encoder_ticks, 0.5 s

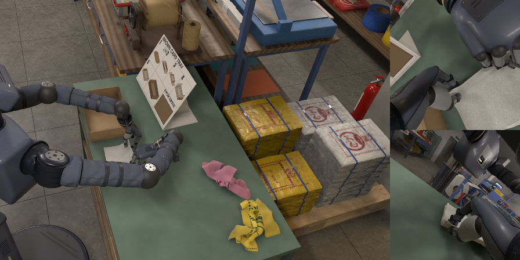R joints 66 49 -82 63 131 -113 -123, 428 -303 869, -34 27 -90, -70 56 43, 0, tips 15 33 125, 24 48 125, 8 48 126, -10 43 56, -22 41 51. L joints 80 -17 -92 51 75 -72 31, 515 -192 868, -30 24 -92, -72 58 39, 0, tips 16 -41 123, 23 -55 125, 7 -55 125, -11 -43 56, -22 -42 51. Torso joints 678. Base. Camera -463 -956 2270, 64 29 -72, 51 -85 11
2802,2601,1116,2769,3537,768,650,0,15,33,125,24,48,125,8,48,126,-10,43,56,-22,41,51,2955,1859,997,2628,2897,1228,2401,0,16,-41,123,23,-55,125,7,-55,125,-11,-43,56,-22,-42,51,678,0,0,2048

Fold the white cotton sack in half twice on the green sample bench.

2804,2607,1118,2782,3531,776,652,27,15,22,124,25,71,126,7,69,126,-10,40,64,-21,39,58,2956,1869,997,2649,2889,1235,2413,29,15,-22,124,24,-72,125,6,-72,125,-10,-41,62,-21,-38,57,678,0,0,2048
